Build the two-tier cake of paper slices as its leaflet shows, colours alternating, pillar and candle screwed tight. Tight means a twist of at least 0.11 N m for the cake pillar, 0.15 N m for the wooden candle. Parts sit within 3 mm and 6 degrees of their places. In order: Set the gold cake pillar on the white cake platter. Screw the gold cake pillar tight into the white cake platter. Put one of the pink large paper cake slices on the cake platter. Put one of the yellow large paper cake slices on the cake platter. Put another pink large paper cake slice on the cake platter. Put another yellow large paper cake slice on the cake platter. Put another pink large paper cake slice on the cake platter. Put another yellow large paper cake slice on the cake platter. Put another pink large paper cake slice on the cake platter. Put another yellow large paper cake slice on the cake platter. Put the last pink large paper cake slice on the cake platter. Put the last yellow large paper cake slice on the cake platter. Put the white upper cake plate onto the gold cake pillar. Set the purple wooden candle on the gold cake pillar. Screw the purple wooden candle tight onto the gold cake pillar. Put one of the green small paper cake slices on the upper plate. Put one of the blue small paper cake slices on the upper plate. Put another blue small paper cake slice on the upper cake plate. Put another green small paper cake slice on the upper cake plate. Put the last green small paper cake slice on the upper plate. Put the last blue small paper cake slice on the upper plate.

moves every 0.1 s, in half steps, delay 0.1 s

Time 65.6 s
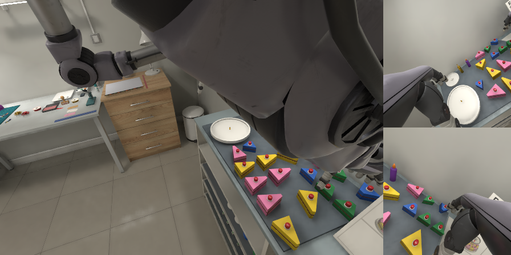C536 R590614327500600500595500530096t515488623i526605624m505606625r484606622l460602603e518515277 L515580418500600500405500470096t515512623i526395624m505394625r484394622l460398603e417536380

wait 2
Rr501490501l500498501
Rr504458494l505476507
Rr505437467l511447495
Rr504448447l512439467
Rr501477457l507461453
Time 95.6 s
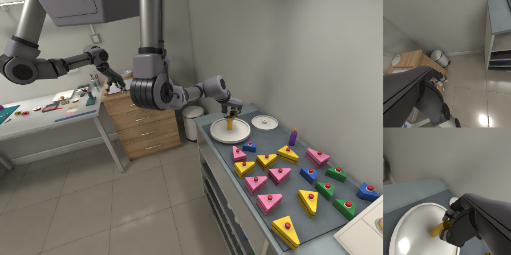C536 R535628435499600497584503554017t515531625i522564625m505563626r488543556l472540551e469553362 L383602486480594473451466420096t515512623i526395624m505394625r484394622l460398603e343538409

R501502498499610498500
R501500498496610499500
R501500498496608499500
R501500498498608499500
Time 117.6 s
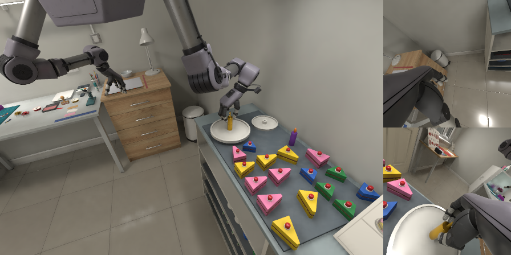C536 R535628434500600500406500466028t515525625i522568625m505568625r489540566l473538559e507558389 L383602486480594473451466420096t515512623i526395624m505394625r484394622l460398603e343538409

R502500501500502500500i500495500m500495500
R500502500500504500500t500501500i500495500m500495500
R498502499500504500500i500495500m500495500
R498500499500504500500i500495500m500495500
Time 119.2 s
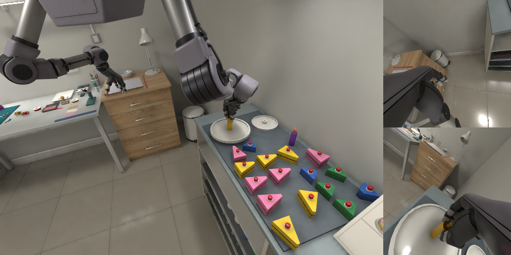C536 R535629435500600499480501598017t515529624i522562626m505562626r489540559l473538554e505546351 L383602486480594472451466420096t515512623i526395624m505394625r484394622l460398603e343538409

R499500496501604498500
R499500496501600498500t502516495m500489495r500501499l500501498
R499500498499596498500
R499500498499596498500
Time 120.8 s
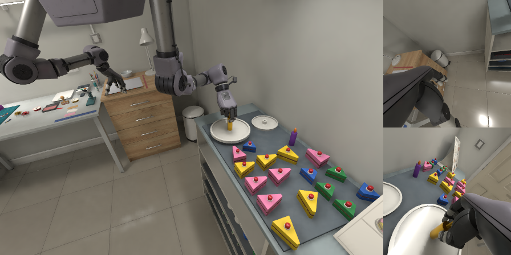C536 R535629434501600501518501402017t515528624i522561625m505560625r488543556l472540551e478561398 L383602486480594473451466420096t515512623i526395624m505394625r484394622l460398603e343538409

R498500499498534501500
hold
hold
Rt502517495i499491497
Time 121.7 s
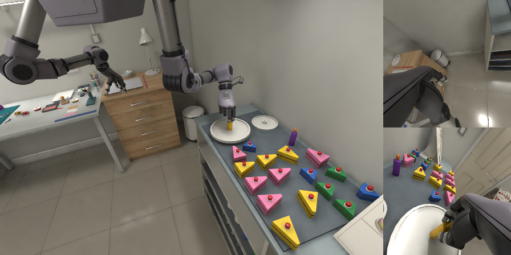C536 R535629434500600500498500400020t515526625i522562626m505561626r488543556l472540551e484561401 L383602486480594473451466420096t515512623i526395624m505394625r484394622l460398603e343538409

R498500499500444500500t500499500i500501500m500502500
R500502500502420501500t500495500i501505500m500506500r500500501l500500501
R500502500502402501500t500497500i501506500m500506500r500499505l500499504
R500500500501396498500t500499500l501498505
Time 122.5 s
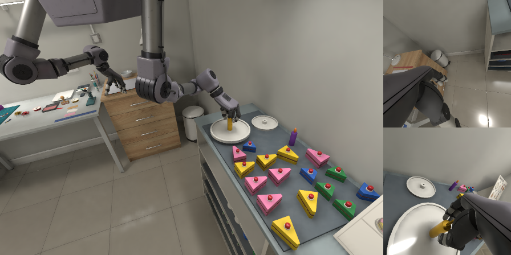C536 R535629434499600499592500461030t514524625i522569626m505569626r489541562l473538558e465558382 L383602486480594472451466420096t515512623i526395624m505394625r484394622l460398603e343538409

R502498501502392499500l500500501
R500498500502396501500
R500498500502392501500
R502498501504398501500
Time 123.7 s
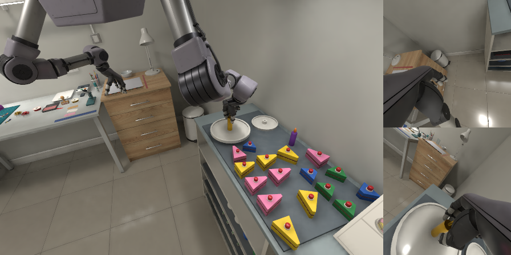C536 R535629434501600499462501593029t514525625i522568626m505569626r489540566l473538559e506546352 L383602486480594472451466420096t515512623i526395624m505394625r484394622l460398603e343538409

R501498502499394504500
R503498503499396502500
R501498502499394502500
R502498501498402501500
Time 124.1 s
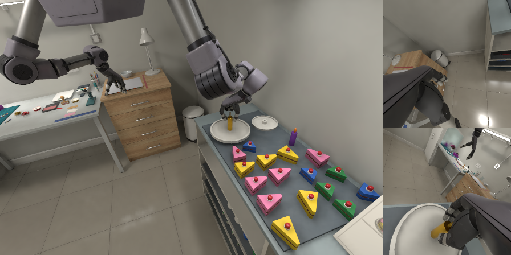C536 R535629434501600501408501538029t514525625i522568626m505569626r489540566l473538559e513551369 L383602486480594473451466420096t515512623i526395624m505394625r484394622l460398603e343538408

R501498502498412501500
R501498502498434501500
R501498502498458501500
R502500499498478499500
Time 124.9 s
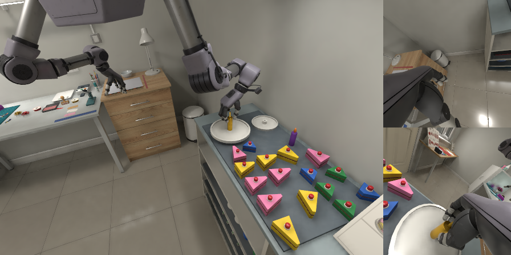C536 R535629434500600500406500466029t514525625i522568626m505569626r489540566l473538559e507558389 L383602486480594473451466420096t515512623i526395624m505394625r484394622l460398603e343538409

Rt501505500i499494500m500495500
R500500500500502500500t500506500i499494500m500494500
R500500500500504500500t500506500i499493500m500494500
R499500498500504500500t500500499i500498499m500494499
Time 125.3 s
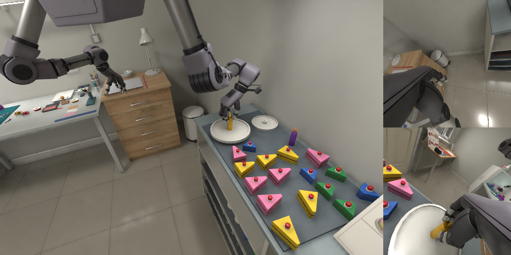C536 R535629434500600500406500466021t515528625i522564626m505565626r489540566l473538559e507558390 L383602486480594473451466420096t515512623i526395624m505394625r484394622l460398603e343538409

R498500499500504500500t501511497i499493498m500494497r500500499
R500500500500508500500t503526490i499487495m500488494r500500497l500500498
R502498501500526500500t505539482i498481492m500483491
R500498500500548500500t505539481r500500497l500500497
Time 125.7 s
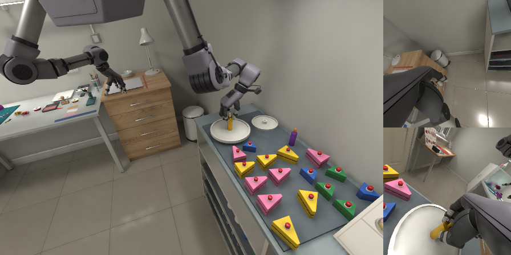C536 R535629434500600500404500471017t515529624i522561625m505562625r489540565l473538559e508557388 L383602486480594473451466420096t515512623i526395624m505394625r484394622l460398603e343538409

R498498499500572500500t505538482i498481492m500482491r500500497
R498498499502592499500l500500498
R498498499502598499500r500500497l500500498
R500498500502602501500t506538482r500501497l500500498
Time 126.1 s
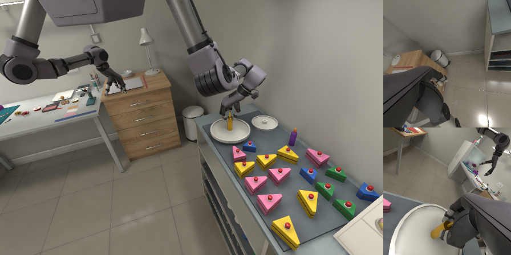C536 R535629434500600499402500520016t514531624i522561625m505562625r489540561l473538556e512553375 L383601486481594472451466420096t515512623i526395624m505394625r484394622l460398603e343538409

R500500500502604501500
R500500500502602501500r500501497l500501498
R500500500501602498500
R501500498501600498500
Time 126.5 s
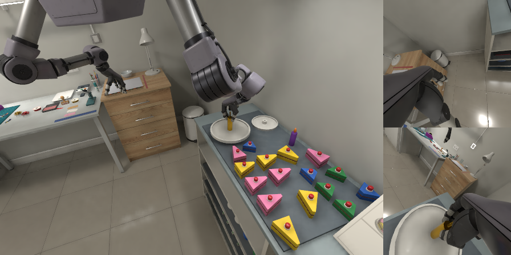C536 R535629434499600499444500583016t514531624i522561625m505562625r488541558l473538554e510547356 L383601486480594472451466420096t515512623i526395624m505394625r484394622l460398603e343538409

R501500498501602498500t507537482r500501499l500501498
R501500498501600498500
R501500498501600496500
R501502498499596496500
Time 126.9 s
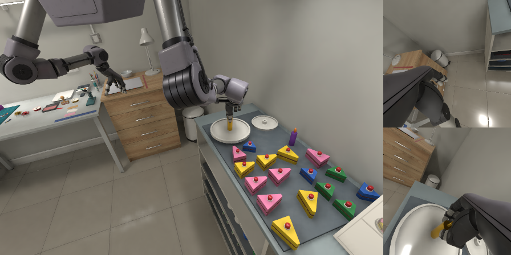C536 R535629435499600500518500598016t515531624i522562625m505562625r488542556l472539552e491548350 L383601486480594473451466420096t515512623i526395624m505394625r484394622l460398603e343538409

R500502500499598498500
R500500500499596498500
R500500500499598498500
R501502498498600499500
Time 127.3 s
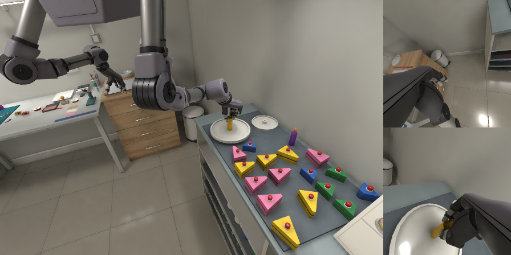C536 R535629435499600501579500561016t516531624i522562625m505562625r488542556l472539551e471552359 L383601486480594473451466420096t515512623i526395624m505394625r484394622l460398603e343538409

R501502498498600499500
R501502498496602499500
R501502498496590499500
R501502498496572499500
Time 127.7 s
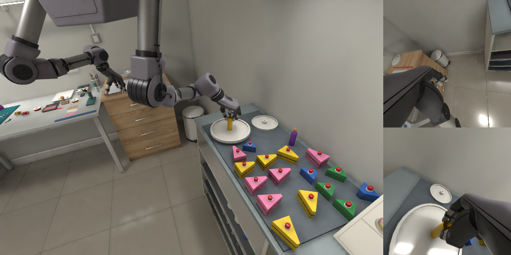C536 R535629435500600501600501491016t516531624i522562625m505562625r488542556l472539551e464556374 L383601486480594473451466420096t515512623i526395624m505394625r484394622l460398603e343538409

R501502498498554499500
R499502498498550501500
R499502498499550502500
R499502498499550502500t503537483i498479492r500501500l500501500
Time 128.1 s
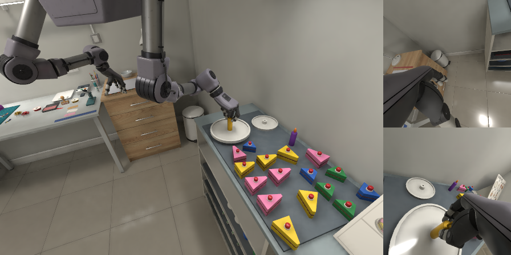C536 R535629435500600500584500446016t516531624i522562625m505562625r488542556l472539551e466558386 L383602486480594473451466420096t515512623i526395624m505394625r484394622l460398603e343538409

R499502498498550501500
R499500498498548499500
R499502498500548500500
R499502498499550502500
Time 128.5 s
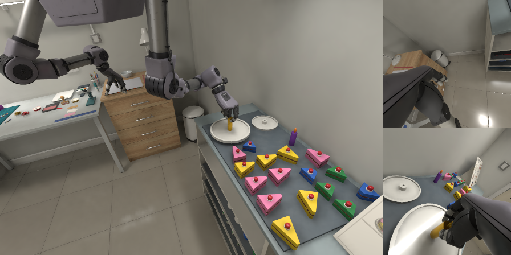C536 R535629435501600500558500419016t515531624i522561625m505562625r488543556l472540551e472560394 L383602486480594473451466420096t515512623i526395624m505394625r484394622l460398603e343538409

R499502498499550502500
R499502498499550502500
R497502497499550502500
R497502497500548500500
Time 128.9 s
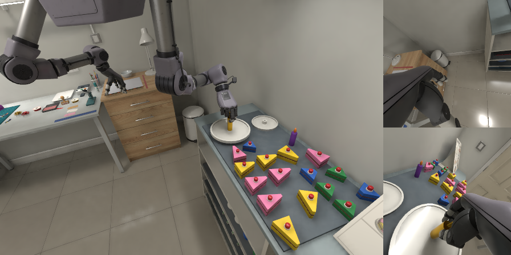C536 R536629435500600500523500403016t515531624i522561625m505562625r488543556l472540551e479561399 L383602486480594473451466420096t515512623i526395624m505394625r484394622l460398603e343538409

R497502497500538500500
R496502499499518502500
hold
hold
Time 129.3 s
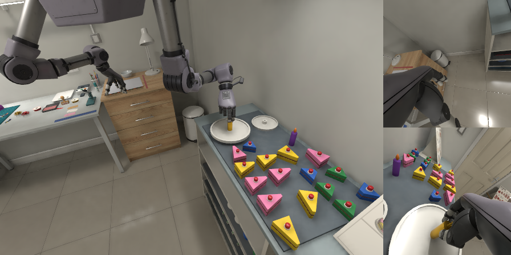C536 R536629435500600500496500400016t515531624i522561625m505562625r488543556l472540551e484561402 L383602486480594473451466420096t515512623i526395624m505394625r484394622l460398603e343538409

R498500499500500500500
hold
hold
hold
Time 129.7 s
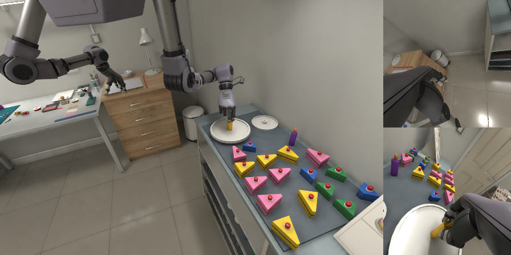C536 R536629435500600499495500400016t515531624i522561625m505562625r488543556l472540551e485561402 L383602486480594473451466420096t515512623i526395624m505394625r484394622l460398603e343538409

R498502499500496500500t504533486i499483494m500484493
R498502499501494502500t501514496i499493498m500493497
R498500499501492502500t500499500i500501500m500500501
R498500499500488500500m500501500
R498502499500466500500i500501500
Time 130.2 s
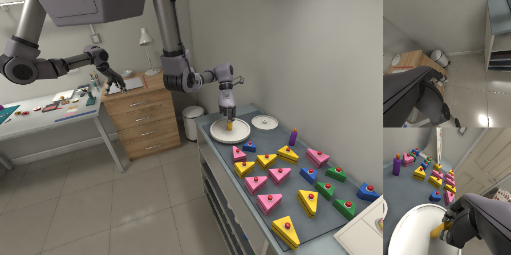C536 R536629435500600500498500400018t515529625i522562626m505562626r488543556l472540551e484561402 L383602486480594473451466420096t515512623i526395624m505394625r484394622l460398603e343538409

R498502499500442500500t499500499m500501499
R498500499501420498500t499499500i500502500m500502500
R499500502502402499500t499496500i501506500m500506500r500499502l500499502
R499498502502394501500i501507499m500505500r500498506l500499504
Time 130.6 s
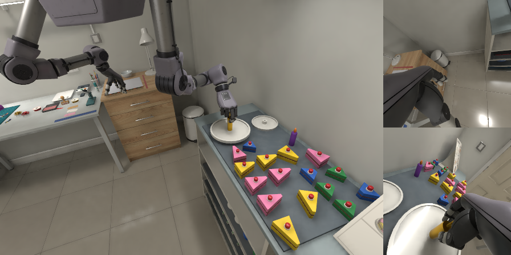C536 R535629435499600500536500407022t515527624i522564626m505564625r488543556l472540551e476561398 L383602486480594473451466420096t515512623i526395624m505394625r484394622l460398603e343538409

R499496502501394498500t500498500i500504500m500503500r500497507l500499504
R501496502501394496500r500498507l500499505
R500498500502392499500t501501500i500499500l500499504
R501498498502394499500l500499503
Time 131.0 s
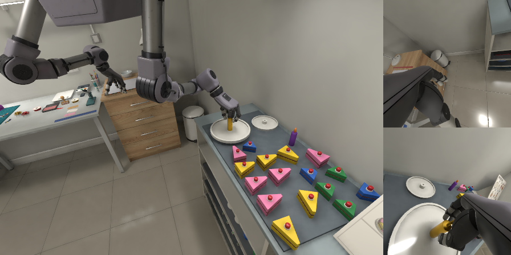C536 R535629435499600499592500460030t515524624i523570626m505569625r489540563l473539556e465558382 L383601486480594472451466420096t515512623i526395624m505394625r484394622l460398603e343538409

R500498500502396499500t500501500r500500501l500499502
R500496500502404499500r500500501
R502496501502418499500
R502496501502442499500
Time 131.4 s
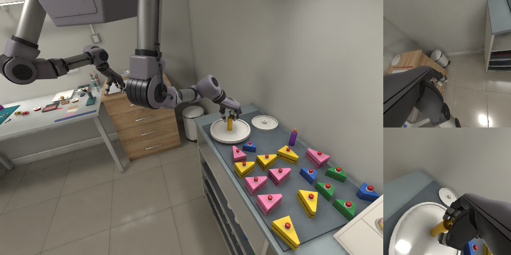C536 R535629434499600499594501534028t515525624i522569625m505569625r489540565l473538559e466553365 L383602486480594472451466420096t515512623i526395624m505394625r484394622l460398603e343538409

R501496502502462499500
R499498502502480499500
hold
hold
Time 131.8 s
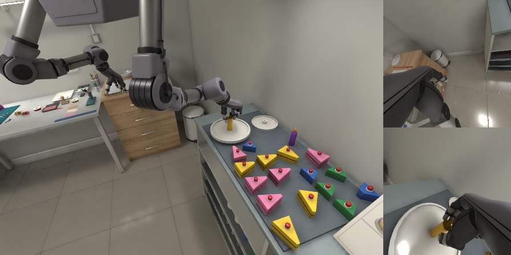C536 R535629435500600500579500561028t515525624i522569625m505569625r489540566l473537559e470552359 L383602486480594472451466420096t515512623i526395624m505394625r484394622l460398603e343538409

R500500500500502500500t500502500i500498500m500498500
Rt500505500i500495500m500495500
R502500501499504502500t500505500m500495500
R501500502t500505500i500495500m500495500
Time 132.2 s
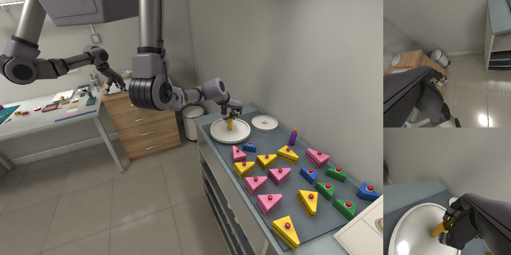C536 R535629434500600500579500561025t515527624i522567625m505567625r489540566l473537559e470552359 L383602486480594473451466420096t515512623i526395624m505394625r484394622l460398603e343538409

R499500502500504500500t500502500i500501500m500494500
R498500499501506498500i500499499m500499499
R500500500500506500500t502516495i499492497m500493496r500500499l500500499
R500502500500506500500t504529489i499485495m500487493r500500497l500500497
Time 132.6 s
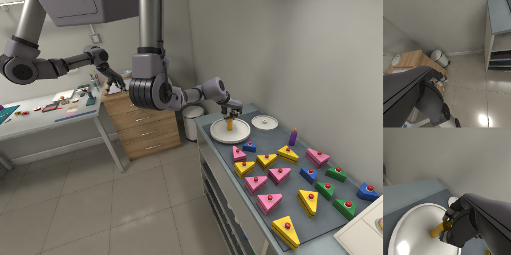C536 R535629435500600500582500558020t515529625i522565625m505563626r489540566l473537559e469552360 L383602486480594473451466420096t515512623i526395624m505394625r484394622l460398603e343538409

R500500500500514500500m500486494
R500500500500524500500r500500497
R500500500500536500500i499486496r500500497l500500498
R500500500500544500500t504527489m500486494l500500498
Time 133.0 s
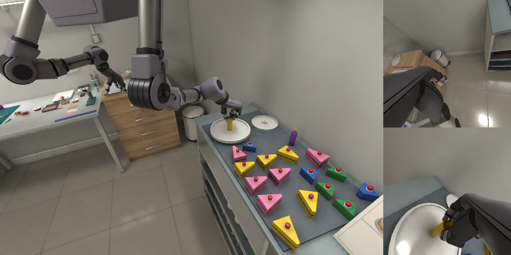C536 R535629435500600500587500548017t515531624i522563625m505563625r489540563l473537557e468552362 L383602486480594473451466420096t515512623i526395624m505394625r484394622l460398603e343538409

R502500501500550500500r500500497l500500498
R502500501500550500500t504530487i499484494m500485493r500501497l500501498
R500502500498550499500t504532486i499483494m500484493l500501498
R502500501498550499500t505534484i499482493m500483492r500501498l500501498
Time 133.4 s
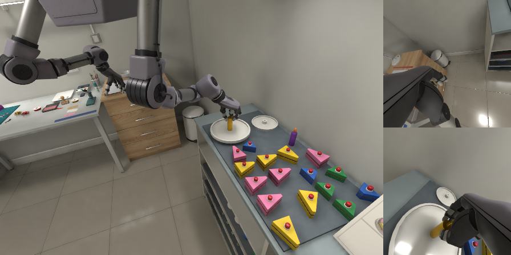C536 R535629435500600500599500514016t515531624i522563625m505562625r489541559l473538554e464554369 L383602486480594473451466420096t515512623i526395624m505394625r484394622l460398603e343538409

R502500501500550500500t506536482i498481493m500482491r500501498l500501498
R502500499500550500500
R502500499498548499500r500501499l500501499
R501500498500492500500
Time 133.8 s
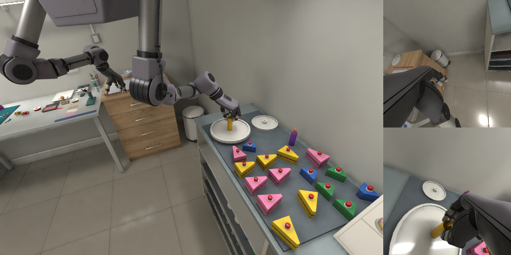C536 R535629435500600501597500477016t512531624i522562625m505562625r488542557l472539552e464557378 L383601486480594473451466420096t515512623i526395624m505394625r484394622l460398603e343538409

hold
Rt510537482i499483493l500501499
hold
hold
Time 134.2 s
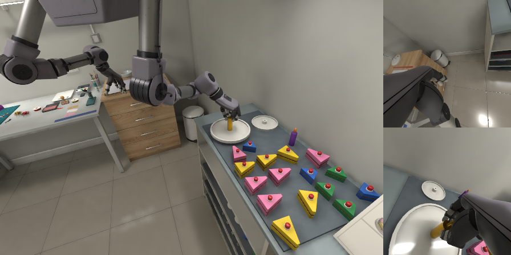C536 R535629435500600501598500480016t513531624i522562625m505562625r488543556l472540551e464556377 L383602486480594473451466420096t515512623i526395624m505394625r484394622l460398603e343538409

R502500501500504500500
R502500501500510500500
R502500501500514500500
R502502501500514500500
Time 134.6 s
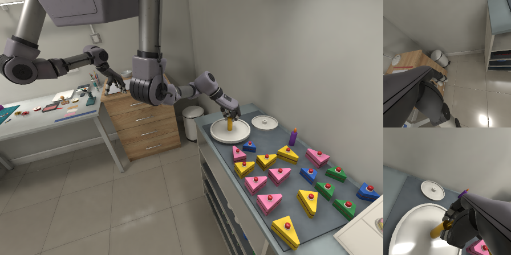C536 R535629435500600501597500477016t513531624i522562625m505562625r488543556l472540550e464557378 L383601486480594473451466420096t515512623i526395624m505394625r484394622l460398603e343538409

R502502501500514500500
R500502500500512500500
R500502500500510500500
hold
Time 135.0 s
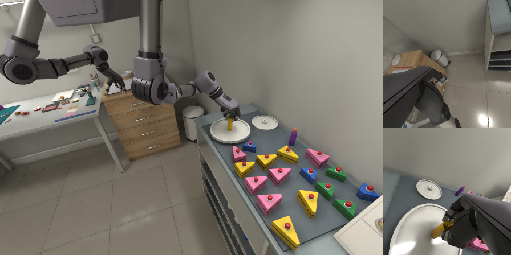C536 R535629435500600501595500468016t512531624i522562625m505562625r488543556l472540550e464557380 L383602486480594473451466420096t515512623i526395624m505394625r484394622l460398603e343538409

R500502500499506502500t511537482
R501502498499506502500
R500502500500506500500
R500500500500500500500
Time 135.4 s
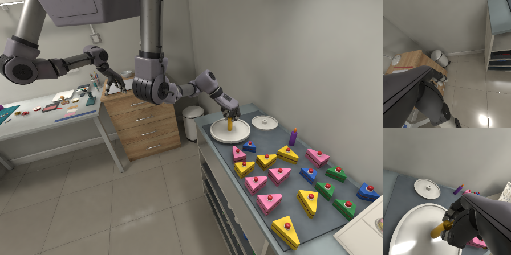C536 R535629435500600501593500464016t512531624i522562625m505562625r488543556l472540550e465557381 L383602486480594473451466420096t515512623i526395624m505394625r484394622l460398603e343538409

hold
hold
hold
Rt512537482
Rt511536483m500483492
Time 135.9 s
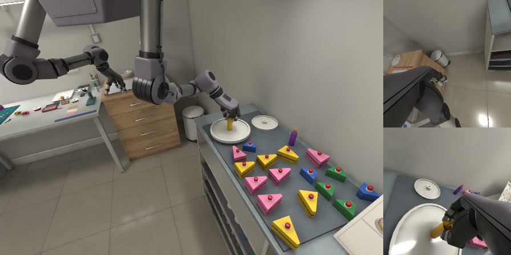C536 R535629435500600501593500464016t513531624i522562625m505562625r488543556l472540550e464557381 L383602486480594473451466420096t515512623i526395624m505394625r484394622l460398603e343538409

Rt506518494i499492497m500492496
Rt499500500i500499500m500500501
Rt499499500i500501500m500501500
hold
Rt500500499i500501500m500501500
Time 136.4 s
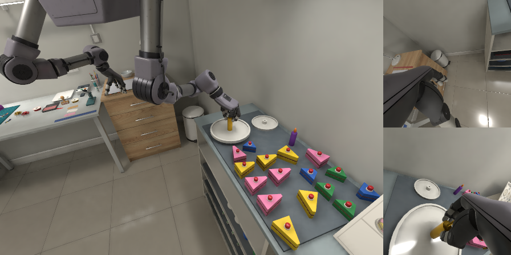C536 R535629435500600501593500464019t512529624i522564625m505563626r488543556l472540550e464557381 L383602486480594473451466420096t515512623i526395624m505394625r484394622l460398603e343538409

Rt501500500i500501500m500501500
Rt501495500i500505500m500505500r500500501l500500501
Rt502494500i501507500m500507499r500499505l500499504
Rt502496500i500505500m500505500r500499505l501497505
Ri500502500m500501500r500499505l501498506
